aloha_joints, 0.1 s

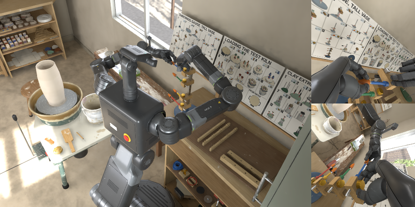R joints 100 22 -73 100 84 -68 -13, 464 49 392, 45 -4 -89, 7 100 -1, 18, tips 15 30 124, 24 64 126, 6 63 125, -10 40 58, -21 40 52. L joints 57 60 -46 95 128 -48 26, 497 178 362, -22 -93 -31, -97 23 0, 8, tips 15 -35 125, 24 -56 126, 6 -59 125, -10 -43 56, -22 -41 51. Torso joints 386. Base. Camera -620 -736 1315, 54 51 -67, 69 -73 0
[1.000, 1.043, -0.803, 1.654, 2.241, -0.838, 0.451, 0.08, 0.015, -0.035, 0.125, 0.024, -0.056, 0.126, 0.006, -0.059, 0.125, -0.010, -0.043, 0.056, -0.022, -0.041, 0.051, 1.743, 0.390, -1.282, 1.742, 1.458, -1.188, -0.233, 0.19, 0.015, 0.030, 0.124, 0.024, 0.064, 0.126, 0.006, 0.063, 0.125, -0.010, 0.040, 0.058, -0.021, 0.040, 0.052, 0.386, 0.000, 0.000, 0.000]

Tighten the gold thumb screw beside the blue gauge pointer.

[1.001, 1.043, -0.804, 1.654, 2.240, -0.838, 0.451, 0.00, 0.016, -0.047, 0.121, 0.022, -0.049, 0.123, 0.006, -0.055, 0.123, -0.010, -0.043, 0.055, -0.022, -0.042, 0.051, 1.828, 0.316, -1.364, 1.782, 1.246, -1.322, 0.254, 0.04, 0.016, 0.040, 0.121, 0.023, 0.058, 0.124, 0.006, 0.060, 0.124, -0.010, 0.041, 0.057, -0.021, 0.040, 0.052, 0.386, 0.000, 0.000, 0.000]
